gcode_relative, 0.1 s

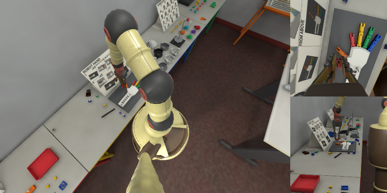R 505 -140 87, 0 1 -100, -95 -32 -1, 16. Camera 15 144 973, 26 -31 -91, -77 -64 0

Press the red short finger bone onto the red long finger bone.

G91 G1 X-3.4 Y-20.2 Z-1.3 A-0.1 B0.0 C0.5 S0.0
